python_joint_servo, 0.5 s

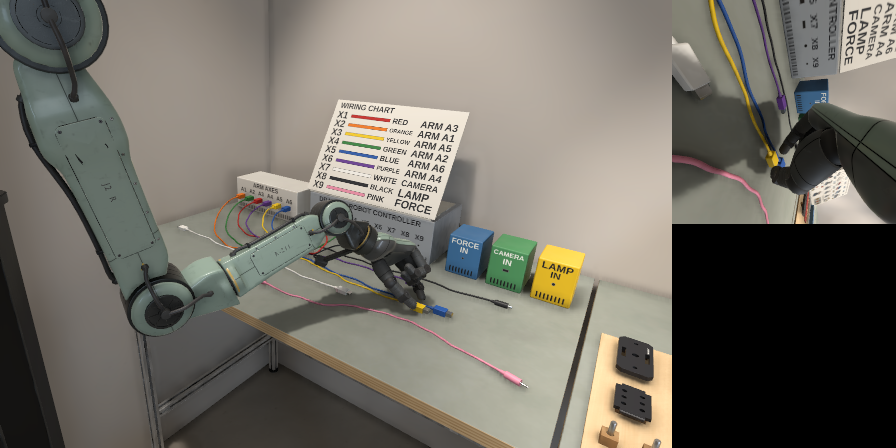R joints -19 6 104 -21 -59 -34, 656 105 31, 44 -53 -72, 77 64 0, 12, tips 20 34 148, 21 77 150, 8 52 89, -13 48 79. Torso joints 662. Base. Camera 278 -614 493, 24 90 -36, 97 -24 4
arm.servo_j([-0.340, 0.105, 1.821, -0.369, -1.037, -0.587])
arm.gripper.move(0.012)
arm.move_thumb(0.020, 0.034, 0.148)
arm.move_index(0.021, 0.077, 0.150)
arm.move_middle(0.008, 0.052, 0.089)
arm.move_ring(-0.013, 0.048, 0.079)
torso.move(0.662)
base.move(0.000, 0.000, 0.000)

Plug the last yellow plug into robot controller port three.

arm.servo_j([-0.347, 0.093, 1.786, -0.394, -0.985, -0.566])
arm.gripper.move(0.015)
arm.move_thumb(0.019, 0.033, 0.148)
arm.move_index(0.020, 0.081, 0.151)
arm.move_middle(0.008, 0.052, 0.090)
arm.move_ring(-0.013, 0.048, 0.080)
